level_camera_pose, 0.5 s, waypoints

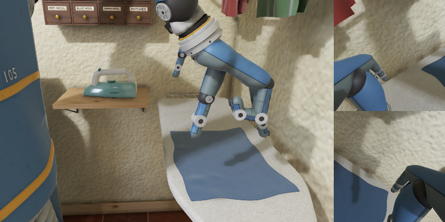R 158 252 571, 0 100 0, 100 0 8, 101, tips 27 -14 197, 26 155 201, 11 70 120, -18 65 107. L 131 230 1115, 0 100 0, -100 0 -7, 102, tips 27 14 197, 26 -157 199, 11 -70 120, -18 -64 107. Camera 1299, 0 34 94, 100 -1 0
R539563393500600500600500508101t500500500i500500500m500500500r500500500 L533557529500600500400500493102t500500500i500500500m500500500r500500500

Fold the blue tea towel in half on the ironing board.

R538566390500600500600500508072t500522501i500481499 L528563520500600500401500488069t500478501i500525500
